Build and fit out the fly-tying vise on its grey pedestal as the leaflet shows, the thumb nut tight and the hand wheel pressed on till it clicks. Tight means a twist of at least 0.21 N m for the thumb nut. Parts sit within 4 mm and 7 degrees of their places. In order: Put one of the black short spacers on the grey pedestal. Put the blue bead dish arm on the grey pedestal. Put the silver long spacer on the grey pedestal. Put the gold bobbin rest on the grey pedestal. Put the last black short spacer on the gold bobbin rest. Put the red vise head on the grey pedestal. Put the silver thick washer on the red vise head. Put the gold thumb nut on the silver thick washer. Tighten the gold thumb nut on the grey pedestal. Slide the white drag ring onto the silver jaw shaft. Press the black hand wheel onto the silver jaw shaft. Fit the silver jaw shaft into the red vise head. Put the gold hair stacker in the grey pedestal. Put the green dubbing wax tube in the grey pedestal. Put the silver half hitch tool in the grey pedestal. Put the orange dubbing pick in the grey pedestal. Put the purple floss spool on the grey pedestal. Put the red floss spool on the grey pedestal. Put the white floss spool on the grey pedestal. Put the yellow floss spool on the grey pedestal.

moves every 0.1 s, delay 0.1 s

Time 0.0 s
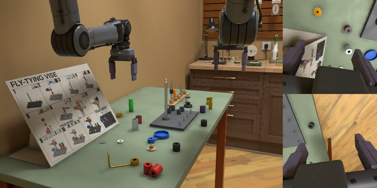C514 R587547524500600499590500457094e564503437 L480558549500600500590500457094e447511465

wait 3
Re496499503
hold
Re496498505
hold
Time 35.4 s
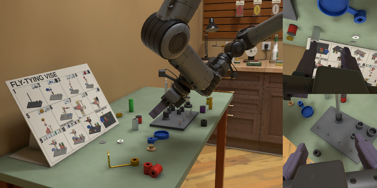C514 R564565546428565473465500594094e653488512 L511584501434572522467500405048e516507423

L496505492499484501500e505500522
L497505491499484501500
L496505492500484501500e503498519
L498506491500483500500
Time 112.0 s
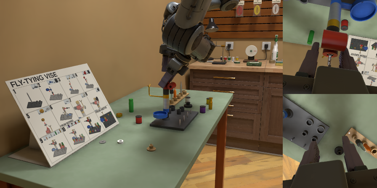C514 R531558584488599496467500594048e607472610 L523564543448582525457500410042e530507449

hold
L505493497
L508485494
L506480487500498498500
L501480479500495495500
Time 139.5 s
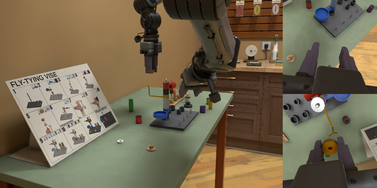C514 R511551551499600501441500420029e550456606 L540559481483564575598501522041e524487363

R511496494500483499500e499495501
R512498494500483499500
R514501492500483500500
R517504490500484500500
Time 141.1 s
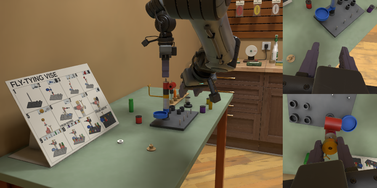C514 R525555543499600500490500400029e551458606 L540559481483564575598501522041e524487363

R500499499
R500500498
R500501498
R500502499
R500502500
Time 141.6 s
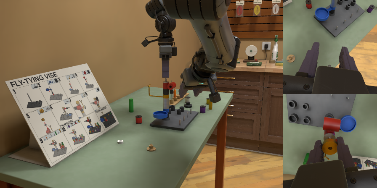C514 R525555542499600500490500400029e550459606 L540559481483564575598501522041e524487363

R500502501
R500502501
R501502500
hold
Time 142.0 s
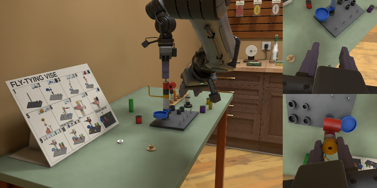C514 R525556542499600500490500400029e551459606 L540559481483564575598501522041e524487363

R500501500
R500502500
R500502500
R500502500
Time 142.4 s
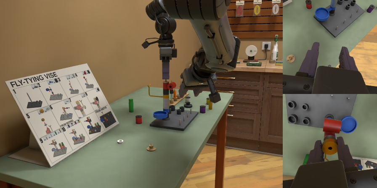C514 R525557542499600500490500400029e551459605 L540559481483564575598501522041e524487363

R500503500
R501503500
R500502500
R500502500
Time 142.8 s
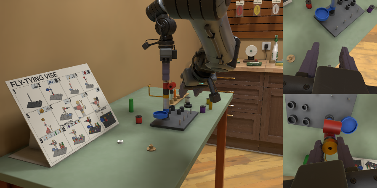C514 R525558542499600500490500400029e551460605 L540559481483564575598501522041e524487363

hold
R499502500
R500500500
hold
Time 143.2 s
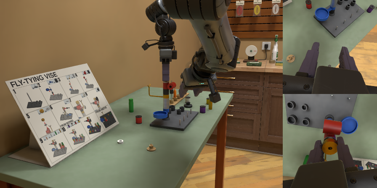C514 R525558542499600500490500400029e551460605 L540559481483564575598501522041e524487363

hold
hold
hold
hold
R500500500500500500506
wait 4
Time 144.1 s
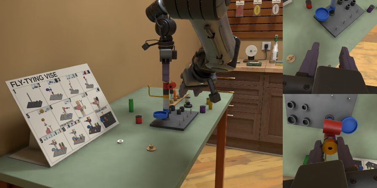C514 R525558542499600500490500400029e551460605 L540559481483564575598501522041e524487363

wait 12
R500500499500502500500
R500500499500508500500
R500500499500514500500
R500500500500516500500
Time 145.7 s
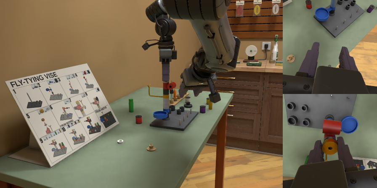C514 R525558542499600500485500401029e551461605 L540559481483564575598501522041e524487363

R500500500500515500500
R500500500500515500500
R500500500500515500500
R500500500500515500500
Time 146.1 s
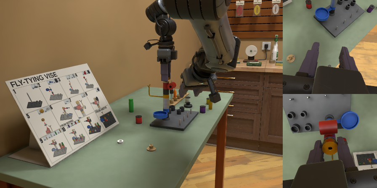C514 R525558542499600500462500407029e552462605 L540559481483564575598501522041e524487363

R500500500500515500500
R500500500500515500500
R500500500500515500500
R500500500500515500500
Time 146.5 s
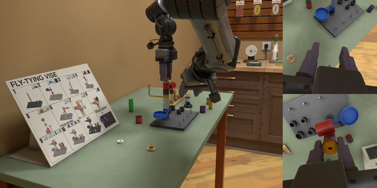C514 R525558543499600500442500419029e553463605 L540559481483564575598501522041e524487363

R500500500500515500500
R500500500500515500500
R500500500500515500500
R500500500500515500500
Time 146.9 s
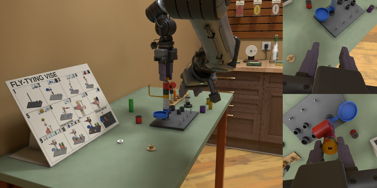C514 R525559543499600501425500434029e553464605 L540559481483564575598501522041e524487363

R500500500500515500500
R500500500500515500500
R500500500500512500500
R500500500500506500500
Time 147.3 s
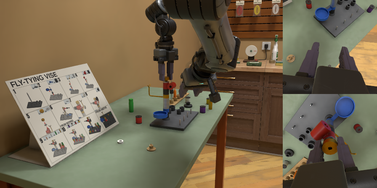C514 R526559543499600501411500453029e554465605 L540559481483564575598501522041e524487363

hold
hold
R500500500500507500500
R500500500500521500500
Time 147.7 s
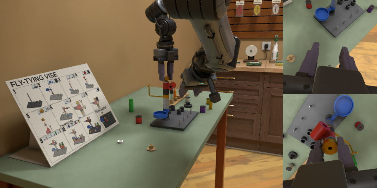C514 R526559543500600501409500458029e554465605 L540559481483564575598501522041e524487363

R500500500500532500500
R500500500500536500500
R500500500500536500500
R500500500500536500500
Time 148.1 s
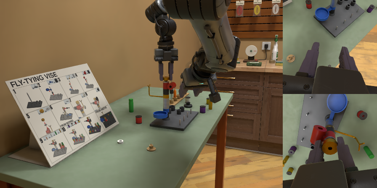C514 R526559543500600501400500500029e555467605 L540559481483564575598501522041e524487363

R500500500500536500500
R500500500500536500500
R500500500500537500500
R500500500500537500500
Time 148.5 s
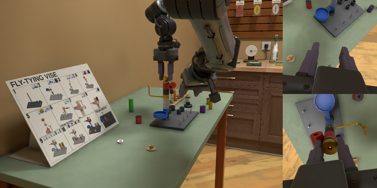C514 R526559543500600501415500552029e557469604 L540559481483564575598501522041e524487363

R500500500500536500500
R500500500500536500500
R500500500500536500500
R500500500500536500500
